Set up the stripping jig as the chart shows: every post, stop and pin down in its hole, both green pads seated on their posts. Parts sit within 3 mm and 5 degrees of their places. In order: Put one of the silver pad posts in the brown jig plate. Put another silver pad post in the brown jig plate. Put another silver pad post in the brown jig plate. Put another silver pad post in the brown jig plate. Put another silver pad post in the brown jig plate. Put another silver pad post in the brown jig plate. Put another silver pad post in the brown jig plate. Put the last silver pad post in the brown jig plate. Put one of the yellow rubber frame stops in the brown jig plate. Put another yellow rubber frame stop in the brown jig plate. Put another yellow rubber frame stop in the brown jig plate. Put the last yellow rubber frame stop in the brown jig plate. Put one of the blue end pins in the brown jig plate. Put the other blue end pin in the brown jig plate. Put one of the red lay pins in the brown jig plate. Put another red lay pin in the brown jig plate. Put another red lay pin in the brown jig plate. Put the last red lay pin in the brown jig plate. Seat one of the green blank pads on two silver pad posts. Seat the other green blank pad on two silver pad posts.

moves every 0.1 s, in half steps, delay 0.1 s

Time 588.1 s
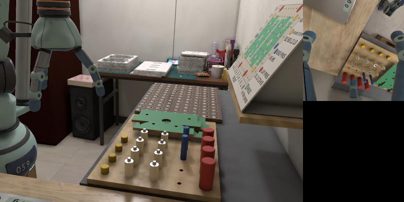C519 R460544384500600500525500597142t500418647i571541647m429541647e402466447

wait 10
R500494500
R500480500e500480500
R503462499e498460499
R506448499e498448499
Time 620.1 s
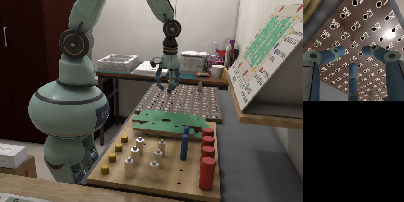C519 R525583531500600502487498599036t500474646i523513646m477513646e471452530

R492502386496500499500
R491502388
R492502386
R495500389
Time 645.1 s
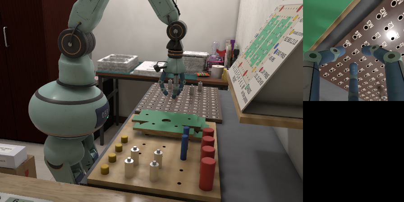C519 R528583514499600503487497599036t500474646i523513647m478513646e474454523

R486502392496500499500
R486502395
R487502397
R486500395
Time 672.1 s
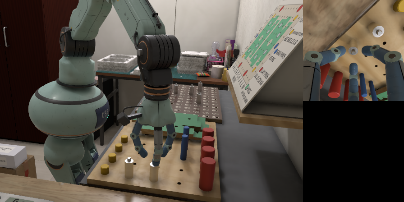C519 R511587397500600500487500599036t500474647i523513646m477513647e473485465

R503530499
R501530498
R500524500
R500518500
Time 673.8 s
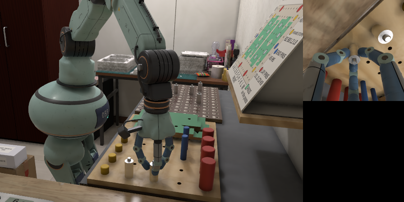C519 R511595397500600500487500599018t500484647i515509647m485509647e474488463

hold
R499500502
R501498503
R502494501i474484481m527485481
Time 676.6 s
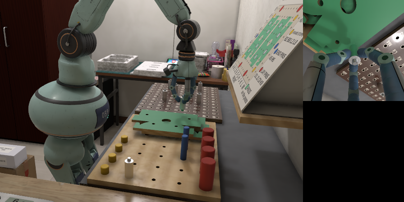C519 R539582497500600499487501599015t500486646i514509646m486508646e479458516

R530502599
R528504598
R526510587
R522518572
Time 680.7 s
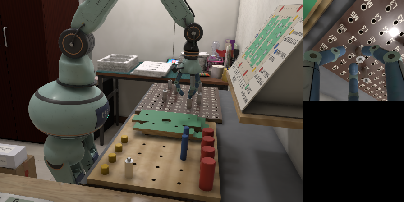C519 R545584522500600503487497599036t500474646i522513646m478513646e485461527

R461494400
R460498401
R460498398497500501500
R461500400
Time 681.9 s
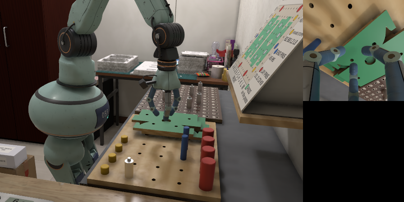C519 R517583456501600502487498599036t500474646i522513646m478513646e473459499

R460500398497500501500
R460500398
R461500397497500501500
R461500397
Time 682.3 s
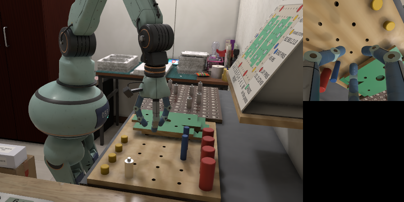C519 R508583434501600502487498599036t500474646i522513646m478513646e470463488

R460504398497500501500
R462506405
R464508413
R468508428
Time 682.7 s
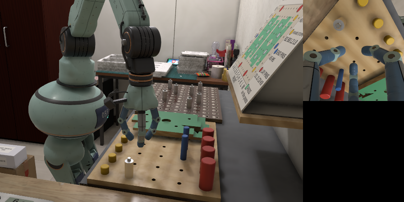C519 R500584412500600501487499599036t500474646i522513646m478513646e467470476

R476508446497500501500
R484510463
R490514479
R497510491
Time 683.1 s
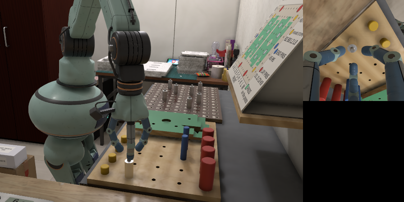C519 R495586401500600500487500599036t500474646i522513646m478513646e465476468

R499504497
hold
hold
R502512501
R503522502
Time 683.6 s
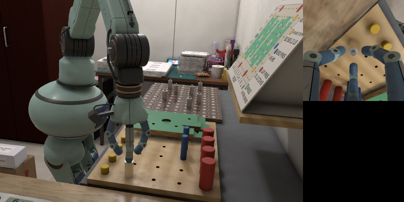C519 R494587400500600500487500599036t500474646i522513646m478513646e465477467

R502528501
R500528500
R500524500
R500516500
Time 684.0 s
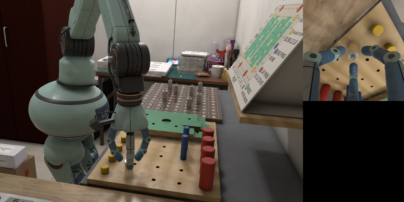C519 R495592400500600500487500599036t500474646i522513646m478513646e466480466

R500508500
hold
hold
hold
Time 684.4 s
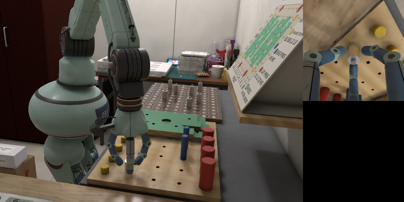C519 R495595400500600500487500599036t500474646i522513646m478513646e466481465

Rt500504500i496497500m504498500
R502500501
Rt500504500m504498500
Rt500504500i496498500m504498500
Rt500504500i496498500m504498500
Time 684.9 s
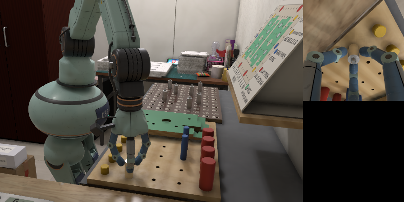C519 R495595401500600500487500599027t500478646i519511646m481511646e467481465

Rt500504500i496498500m504497500
Rt500504500i496498500m504497500
Rt500499500i500499500m504497500
Rt500501500i499499499m501499500
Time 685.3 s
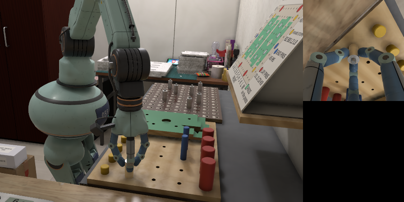C519 R495595401500600500487500599019t500482647i516509647m485509647e467481465

R500500500t500511495i485491491m514492492
R500498500t500521489i474485483m524487483
R500494500t500521488i473485482m525486482
R500488500
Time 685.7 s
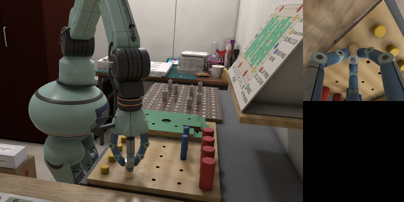C519 R495594401500600500487500599016t500483646i514508646m487507646e467481465

R500484500
R501476506
R502464511i475485483
R507458529
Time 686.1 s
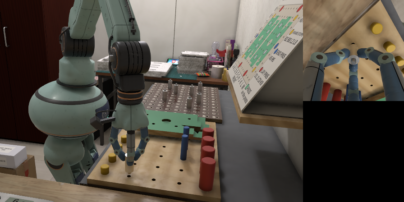C519 R495590401500600500487500599015t500484645i514508646m487507646e466479466

R515464553
R522472579
R526478594
R527484604t500521489i473484481m526486481
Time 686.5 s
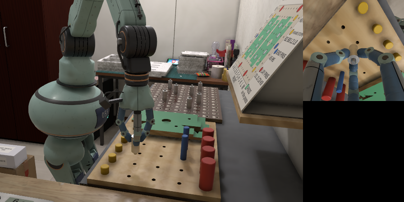C519 R499583415500600499487501599015t500484645i514508646m487507646e466470476

R526492609t500523486i470482477m529484477
R526498609t500526484i468480474m532482474
R526500609t500527483i466480472m533482472
R525500606
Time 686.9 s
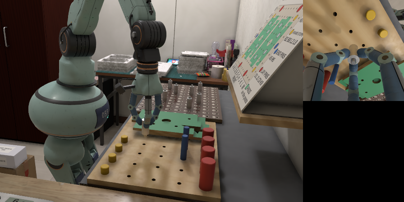C519 R505581438500600499487501599015t500484645i514508646m487507645e467461490

R525498603
R526498602
R525498603
R525500606
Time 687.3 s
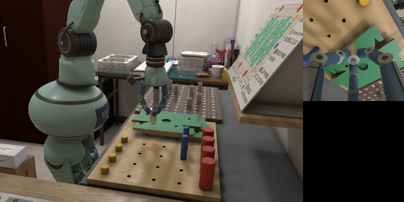C519 R510581461500600499487501599015t500484645i514508646m487507645e467456502

R529502608
R529502608
R530500609
R532500608
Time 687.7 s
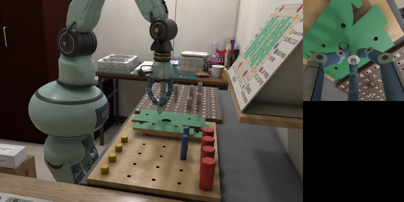C519 R516581485500600499487501599015t500484645i514508646m487507645e467453512

R532502608
R528504605
R527506604
R527506600
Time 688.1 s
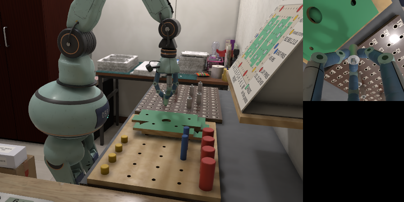C519 R523582509500600499487501599015t500484645i514508646m487507645e469452521

R528508598
R525512589
R521518577
R515524556
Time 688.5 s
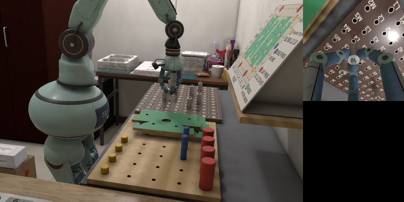C519 R528584529500600499487501599015t500484645i514508646m487507645e473453529

R511530538
R506528521
R502520508t500522487i472482479m528485479
R501512503t500519490i475484483m524487483
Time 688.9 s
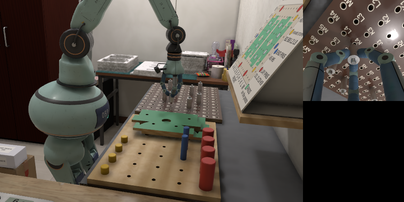C519 R530590536500600500487500599015t500484645i514508646m487507645e479457532

hold
R500502500
hold
hold
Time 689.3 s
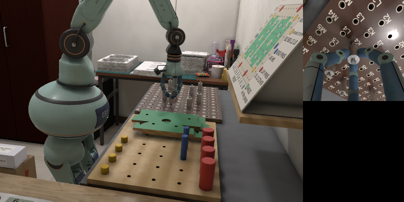C519 R530591537500600500487500599015t500484646i514508646m487507645e480457533

R499502502
R499506502
R499506502
R499506502
R500508500
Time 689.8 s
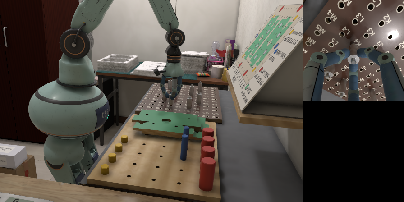C519 R530592537500600500487500599015t500484646i514508646m487507645e481458533

R501510498
R503512499
R502512501
hold
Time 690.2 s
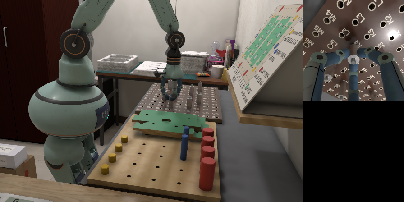C519 R530594537500600500487500599015t500484646i514508646m487507645e483459533

R500502500
hold
Rt500521489i473484481m525486482
Rt500517491i478487485m521488486
Rt500506497i492495496m508496496
Rt500499500i501500500m499500500
Rt500497500i503501500m497502500
Rt500495500i504502500m496502500
Rt500491500i507504500m492505500
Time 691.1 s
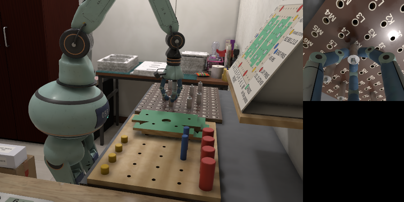C519 R530595537500600500487500599020t500482646i516509646m486508646e483459533

Rt500493500i506504500
Rt500497501m495503501
Ri501501501
hold
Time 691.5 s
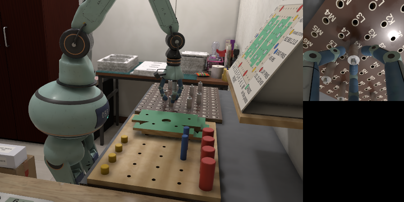C519 R530595537500600500487500599035t500474646i523513646m479513646e483459533

R500498500
R500484500
R498468496i500500499
R495458475
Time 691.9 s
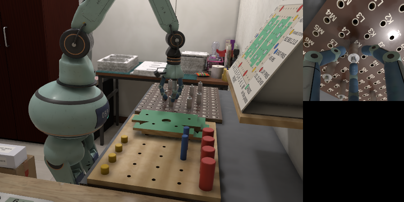C519 R530593537500600500487500599036t500475647i523513647m478513647e482459533

R492458451
R482472426
R472488409
R470498401
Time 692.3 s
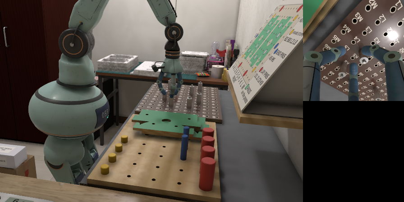C519 R527586524500600500487500599035t500475647i523513646m478513647e474454528

R470500398
R464502399
R462500402
R461500404
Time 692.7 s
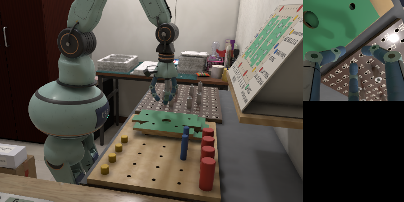C519 R519586502500600501487499599036t500475647i523513646m478513647e471453520

R457500399
R453500401
R450500406
R446502408
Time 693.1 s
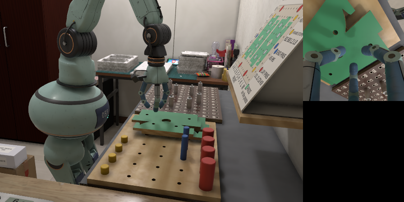C519 R509585481501600501487499599036t500475647i523513646m478513647e467453511

R446504408
R446508411
R446514416
R448518427
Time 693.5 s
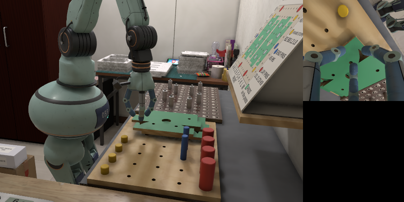C519 R497587461501600501487499599036t500475647i523513646m478513647e464454502

R453522437
R465528455
R476530472
R486526486
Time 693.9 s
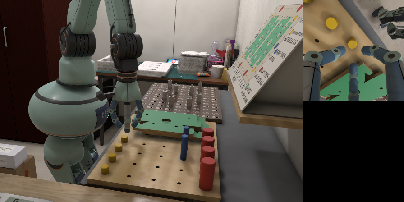C519 R488592449501600501487499599036t500475647i523513646m478513647e462457493

R494520494
R499510497
hold
hold
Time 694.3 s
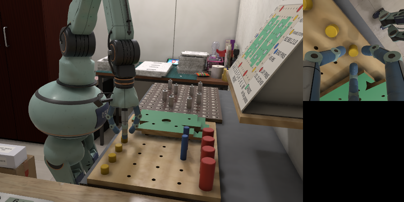C519 R487595448500600500487500599036t500475647i523513646m478513647e463460489

R500506500
R500514500
R500518500
R500518500
R502516501
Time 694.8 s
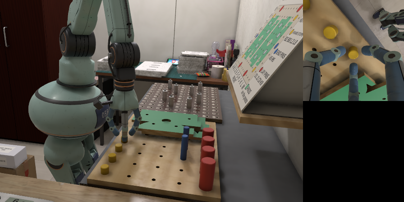C519 R487598448500600500487500599036t500475647i523513646m478513647e464461488

R502512501
hold
hold
hold
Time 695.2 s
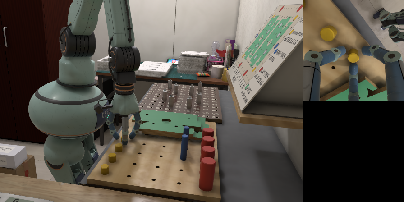C519 R487600448500600500487500599036t500475647i523513646m478513647e466462486

Rt500505500i496498500m504497500
hold
Rt500505500m504497500
Rt500505500i496498500m505497500
Rt500505500i496498500m505497500
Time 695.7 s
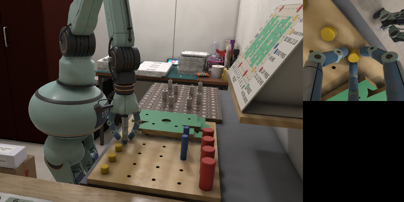C519 R487600448500600500487500599026t500480647i519511646m482510647e466462486

Rt500505500m505497500
Rt500500499i496498501m505497500
Ri498499500m501500499
Rt500513494i487492492m514492491
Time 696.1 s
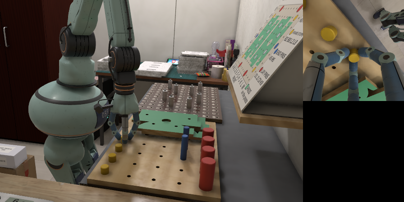C519 R487600448500600500487500599019t500482647i516509647m486508648e465462486

Rt500524487i474485481m527485480
R500498500t500525487i473484480m528484479
R500494500t500522488i476486483m525485482
R498488499t500521489
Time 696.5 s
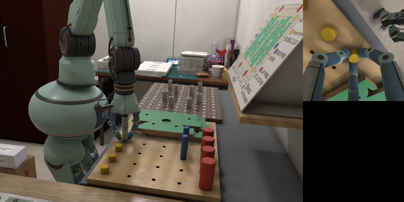C519 R487600448500600500487500599015t500485646i514509646m487507646e465462486

R498480499i476485483
R499470502
R502460508
R513454523
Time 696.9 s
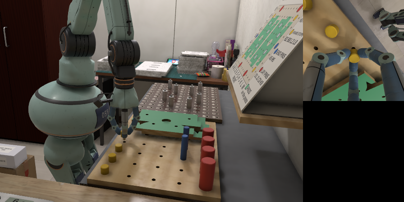C519 R487595448500600500487500599015t500485646i514509646m487507646e464460489

R529452543
R540460565
R552472585t500522488i474484481m527484481
R556484593t500525485i471482477m530483477
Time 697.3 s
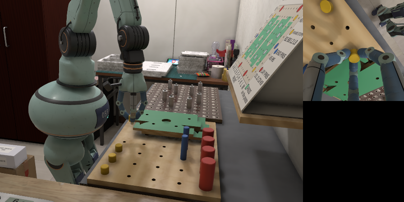C519 R494585459500600499487501599015t500485646i514509646m487507646e461454500

R558492594t500527483i468480474m532481473
R559496595t500528482i467480472m534480472
R557500595
R555502594
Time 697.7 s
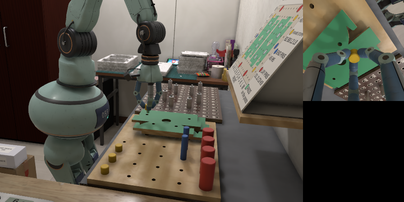C519 R507583480500600499487501599015t500485646i514509646m487507646e464452511

R557502595
R560502598
R558504597
R558504597
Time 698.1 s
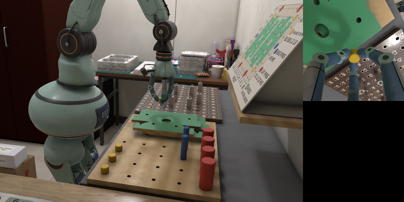C519 R519584501500600499487501599015t500485646i514509646m487507646e468452518

R558500597
R558500597
R558502597
R558502597
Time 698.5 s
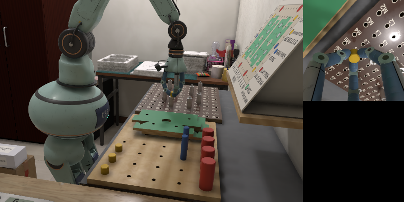C519 R532584522500600499487501599015t500485646i514509646m487507646e475454526

R560504598
R558504597
R558502597
R557502595
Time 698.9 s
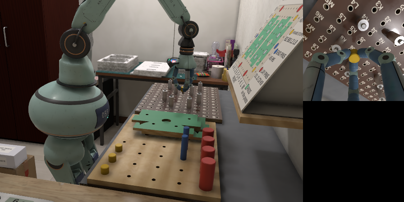C519 R544584544500600499487501599015t500485646i514509646m487507646e483459535

R557502595i467479471m533480472
R558500594
R561496596
R559496595
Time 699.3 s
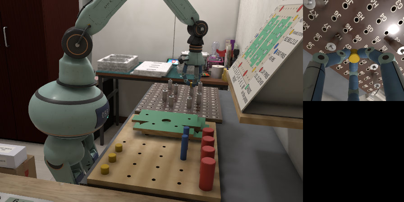C519 R557584564500600499487501599015t500485646i514508646m487507646e491466544

R555496597t500526484i469481474m531482475
R555498594t500527483i468480473m532481474
R557500591t500528482i467479471m533480472
R557504591
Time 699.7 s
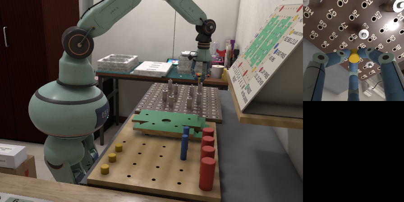C519 R570583586500600499487501599015t500485646i514508646m487507646e499477555

R554508589
R548520580
R538534562
R524542543
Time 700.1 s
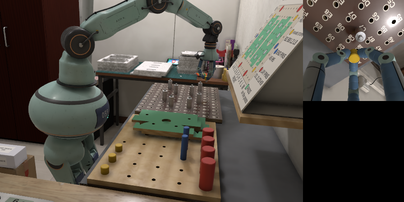C519 R581586604499600499487501599015t500485646i514508646m487507646e507494566

R514544522
R506536509t500526484i469481474m531482475
R501524503t500523487i472482478m528483479
R500514500t500520489i475484482m524485483
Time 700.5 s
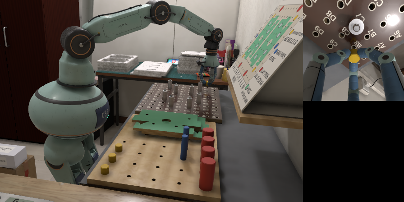C519 R584595608500600500487500599015t500485646i514508646m487507646e510506570

hold
hold
hold
R498504499
R499508497
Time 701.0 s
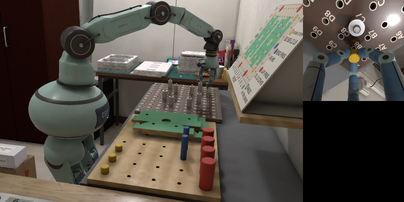C519 R584596608500600500487500599015t500485646i515508646m487507646e510506570

R501512498
R500516500
R500516500
R500516500
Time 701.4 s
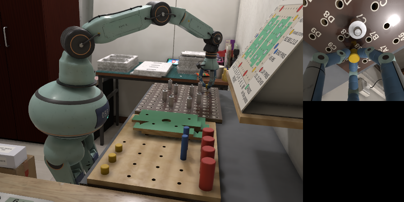C519 R584599608500600500487500599015t500485646i515508646m487507646e511507570

hold
hold
hold
Rt500516492i481487487m519489488
